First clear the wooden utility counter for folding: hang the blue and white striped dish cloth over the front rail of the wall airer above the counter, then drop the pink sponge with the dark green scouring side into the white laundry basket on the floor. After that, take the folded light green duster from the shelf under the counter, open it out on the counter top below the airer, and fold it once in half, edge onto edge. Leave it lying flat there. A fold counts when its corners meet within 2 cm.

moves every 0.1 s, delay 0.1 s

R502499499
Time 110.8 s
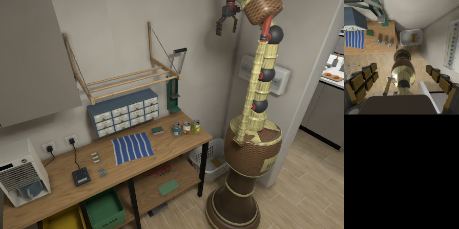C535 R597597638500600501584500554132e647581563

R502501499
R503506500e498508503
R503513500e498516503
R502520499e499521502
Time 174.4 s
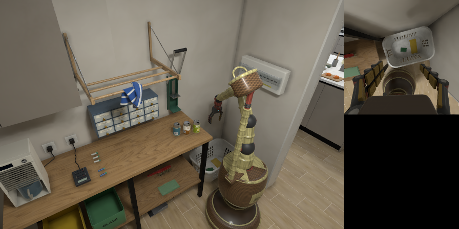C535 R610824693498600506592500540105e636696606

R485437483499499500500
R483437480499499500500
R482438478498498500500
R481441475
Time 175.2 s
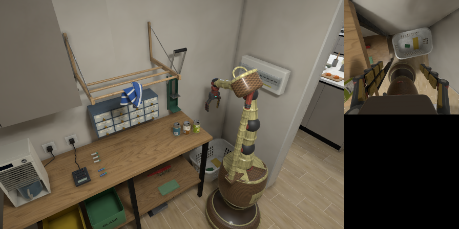C535 R594774673499600505589499545105e640684578

R470467452498499500460
R469476447498499500500
R468483445499498500500
R468489444499498500500
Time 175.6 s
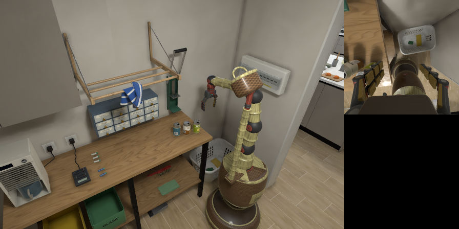C535 R581761652499600503589499546105e644683566

R468494443498498501500
R468497443497498501460
R470498447498499501460
R482498467498499501460
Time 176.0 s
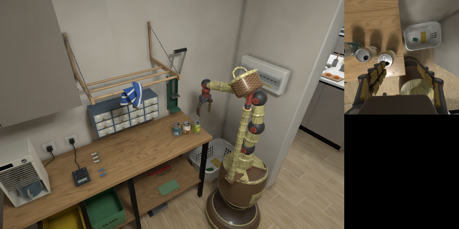C535 R567758627500600503587498549089e649682560

R495498488498500501463
hold
R501498500499500501500
R501498499
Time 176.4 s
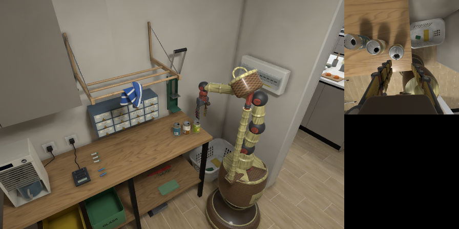C535 R563758619500600502587499549054e649682560

R499498495
R488497476500499500500
R477495454
R471495443500498500500
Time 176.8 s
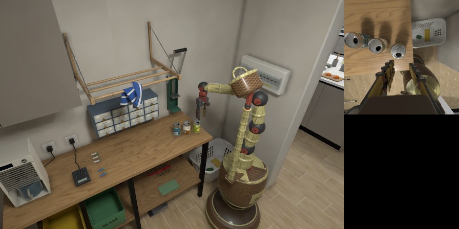C535 R560758614499600502587500550044e650682559

R469497442499498500500
R468499443
R468501444498499500500
R468505444498498501500
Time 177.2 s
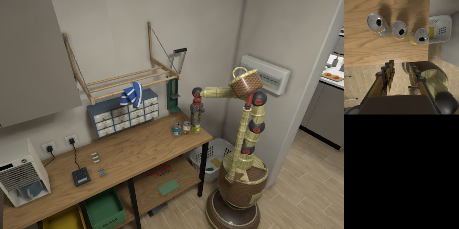C535 R547757590500600502586499552044e647682560

R468510445498498501500
R469517447
R469525449
R470533453
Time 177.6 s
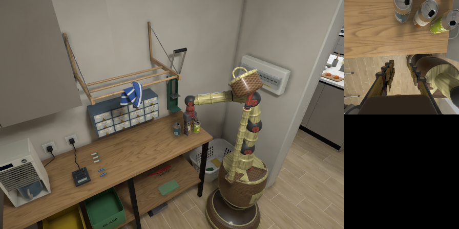C535 R533762566501600501584499554044e636683560

R471538457
R473543462499499501500
R475547466
R476550469
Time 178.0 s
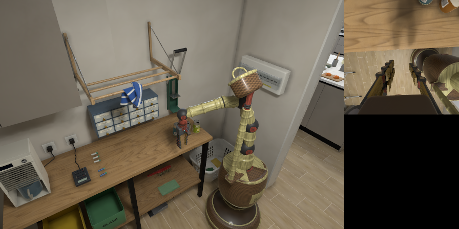C535 R520778547501600501584498554044e621687557

R477552471
R480556475
R483558479
R487560484
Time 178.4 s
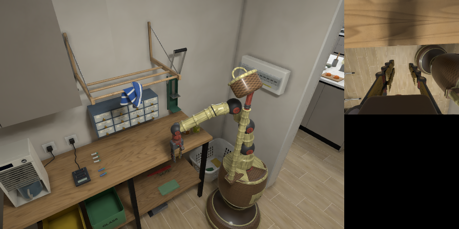C535 R509801534501600501584498554044e604694551

R491562488500500502500
R495564493
R498564497500500502500
R499565499
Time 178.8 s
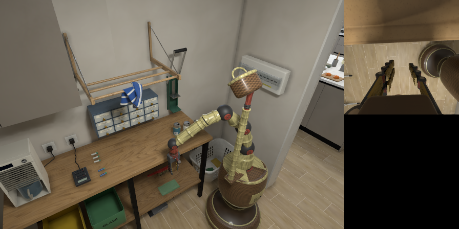C535 R504829528501600501584499554044e590703546

R500565499
R500565500501500502500
R500565501
R499564502
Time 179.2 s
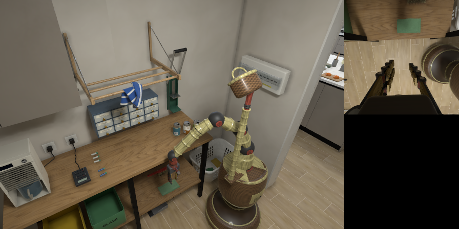C535 R503857528500600502584499554044e577716543

R497563505501500502500
R494561510503500503500
R492557516504500504500
R488551521508500507500
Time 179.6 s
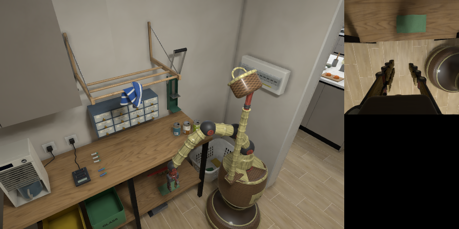C535 R501885530498600505584499554044e565733540

R485546526511500510500
R483542529513500511500
R482540532513500510500
R480538534513500510500e486548499
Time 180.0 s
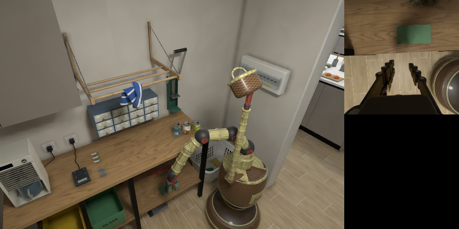C535 R494906540488597519585500553044e557750539

R480538535513500510500
R479538534513499510500
R480537534513499511500
R481535533513500511500
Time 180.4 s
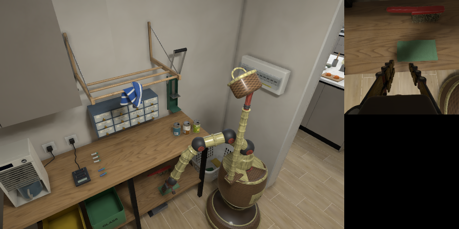C535 R485924555476590536584501554044e553770540

R483533531512500510500
R486526525510500508500
R490518518507499506500
R495508510504499504500e497520502
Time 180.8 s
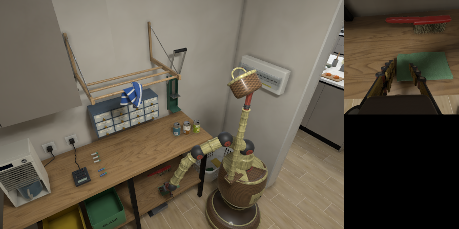C535 R477938567466579550585503553044e552793542

hold
hold
R501498501
hold
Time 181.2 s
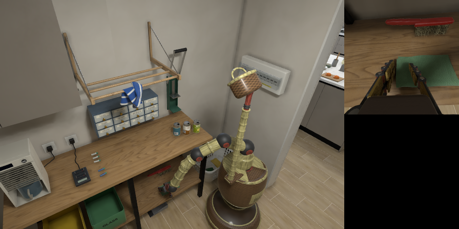C535 R475941570463577552584504554044e552797542

hold
hold
R502499501
hold
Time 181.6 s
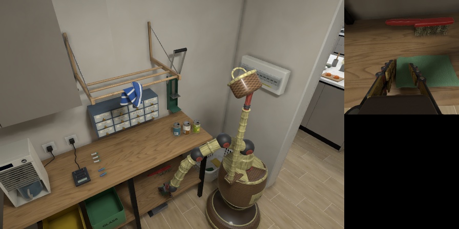C535 R475941570462576553584504554044e552797542

hold
hold
R500499500
R499501500
R499502500
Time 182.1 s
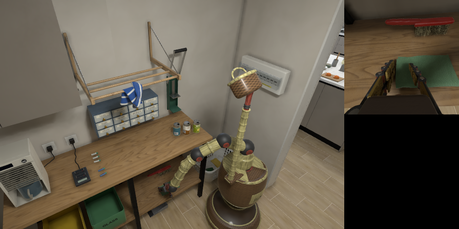C535 R475942570463576553584504554044e552797543

R499502500
R499502499500501500500
R499503499
R499503499
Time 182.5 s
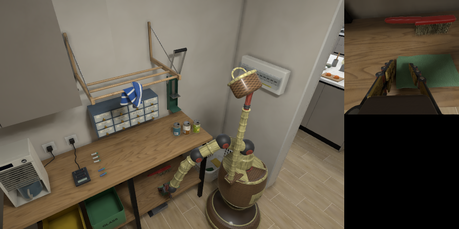C535 R474944570463576553585504553044e552800542

R500503500
R499503500
R499502500
R499502500
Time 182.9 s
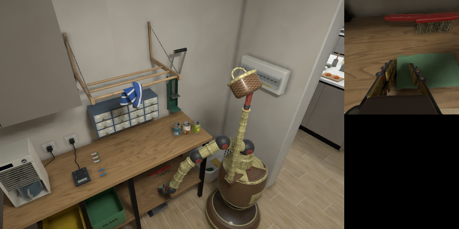C535 R474946570463577553585504553044e551802542

R500503500
R501503500
R501503500
R500503499
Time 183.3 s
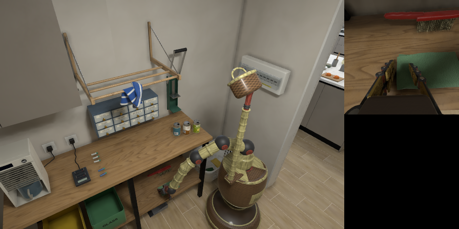C535 R473948570463576553585504553044e551804542

R501503499
R501503500
R501498500
hold
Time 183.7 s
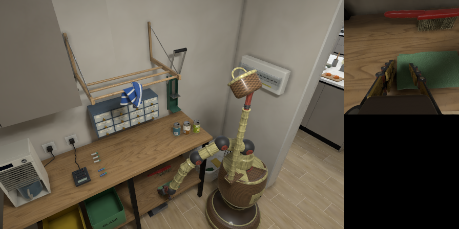C535 R473949570463576553585504553044e551806542

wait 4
R502499500
R502501500500500500460
R502501500500500500460
R502501501500500500460
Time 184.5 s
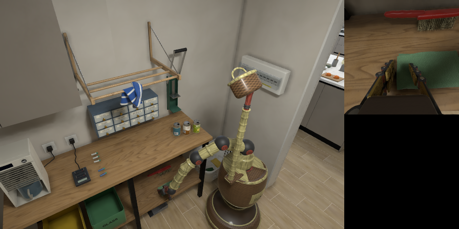C535 R473949570463576553585504553044e551806542

hold
hold
R503501501500501499490
R504501502501501499490
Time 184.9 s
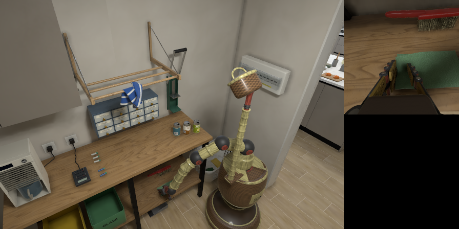C535 R472949569462576552584505554027e551806542

R504501502501500498490
R503500502501500498493
R503500501
R502500501500500500495
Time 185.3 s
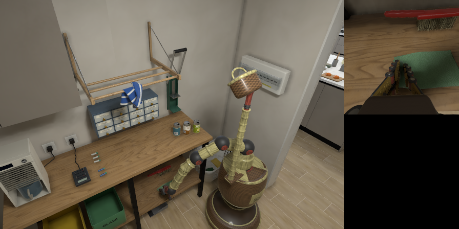C535 R473949570463576553585504553011e551806542

R502500501500500500495
hold
hold
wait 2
R508488502500504499500
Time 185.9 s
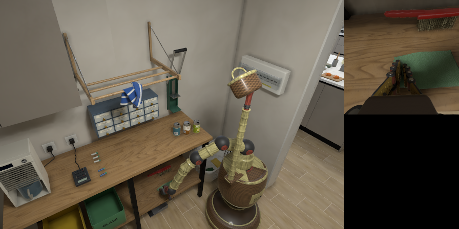C535 R473949570463576553584504553006e551806542

R515475503501507499500
R519460502501509499500
R525453502501512498500
R529451501501515498500
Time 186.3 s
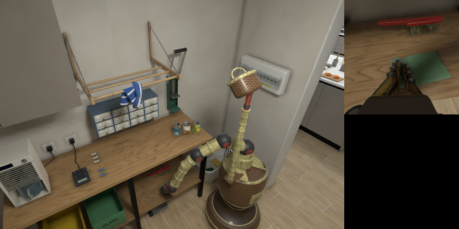C535 R480938571470577557590503544006e552797541

R534455500502517498500
R539462497501523498500
R542468494501529499500
R544471491501532499500
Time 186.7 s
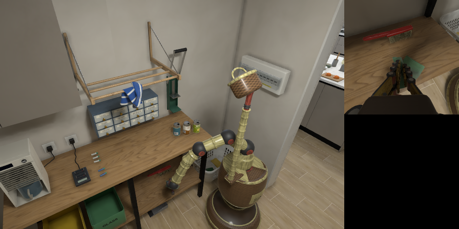C535 R495921571488577563599501517006e554779539

R547472488501533499500
R546469486500533499500
R544464484500532499490
R541456480500531499500
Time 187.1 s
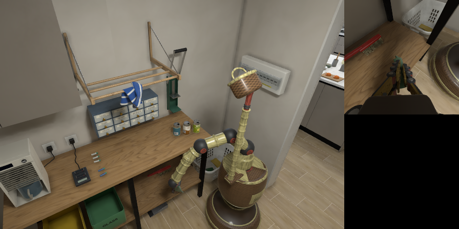C535 R515909566518577562596501471005e556769536

R538450478500530499500
R533444478500529499500
R527440480500528499500
R517436483500519499500
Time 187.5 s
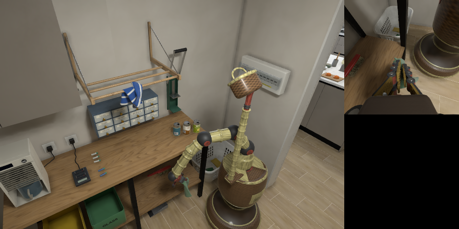C535 R531888557541577549575501434004e562753538

R509434487500509498500
R502433491
R497432495
R495432496
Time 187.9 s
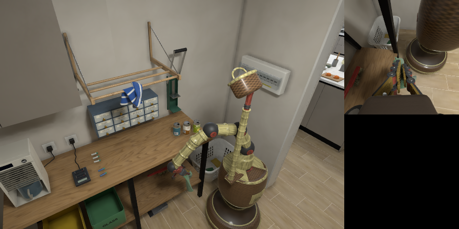C535 R534861552547577543567500426004e571734540

R495432496
R494432496
R494432496
R495436496
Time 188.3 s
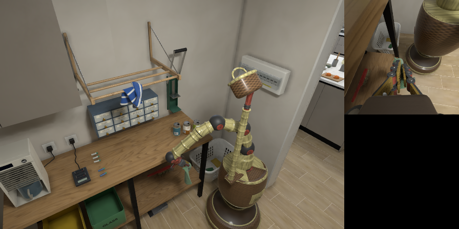C535 R532833551548577543567500426004e581720542

R495442496
R496454497
R498468498
R500483499
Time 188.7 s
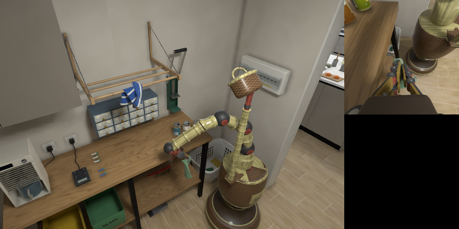C535 R530811550548577543567500425004e587711543

hold
R501497500500501500500
hold
hold
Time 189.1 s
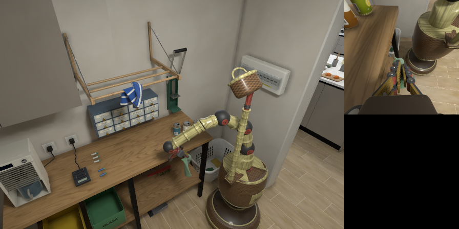C535 R530809549548577542566500425004e588710544

hold
hold
hold
R501496499
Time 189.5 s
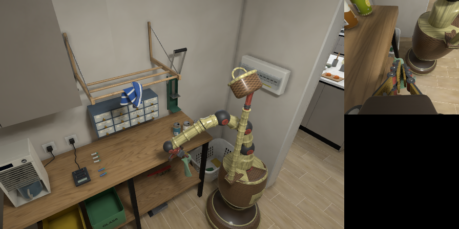C535 R530808550548577542566500425004e588710544

R501492499e495495498
R502486500e495488498
R502480500e495483499
R502476500e495481499
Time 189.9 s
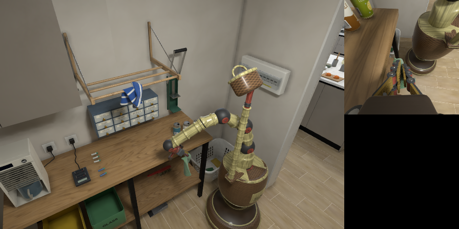C535 R530804549548577542566500425004e588707544

R501471500e496478499
R501470500e497478499
R501472500e496480499
R501475499e495481498
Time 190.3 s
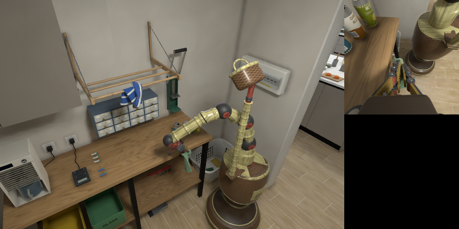C535 R530793550548577542566500425004e588696544

R501477499e495482498
R501477500e495482498
R502477500e496482499
R502479500e495483499
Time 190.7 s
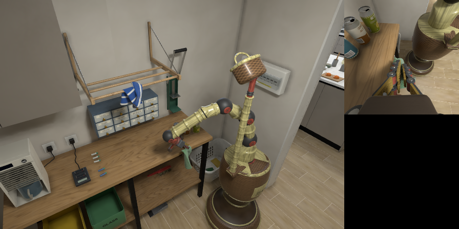C535 R530783549548577542566500425004e588687544

R502479500e495484498
R501479499e495484498
R501479499e495483498
R502477500e495482499
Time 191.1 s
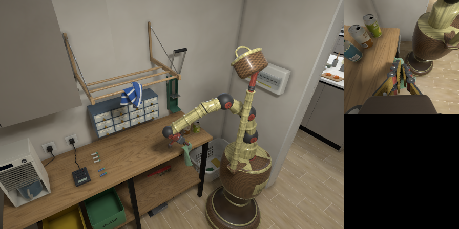C535 R530774549548577542566500425004e588678544

R502477500e496482499
R502477500e495483499
R502479500e495484498
R501482500e494485498
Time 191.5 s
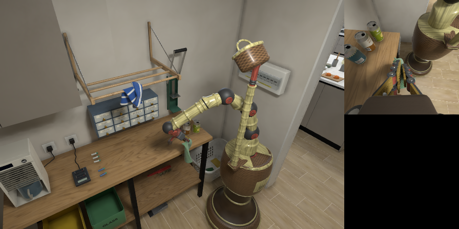C535 R530765549548577542566500425004e589669544

R501487499e493488498
R502493499e493495498
R502497500
hold
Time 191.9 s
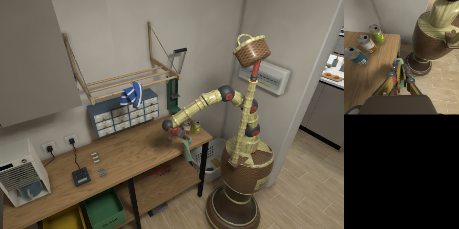C535 R530761549548577542566500425004e588662544

hold
hold
hold
hold
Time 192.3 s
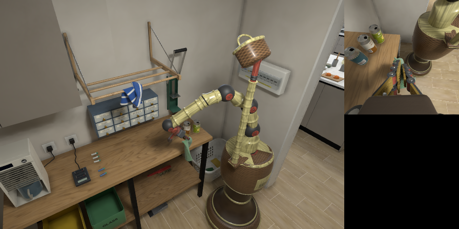C535 R530761550548577542566500425004e588662544

hold
hold
hold
hold
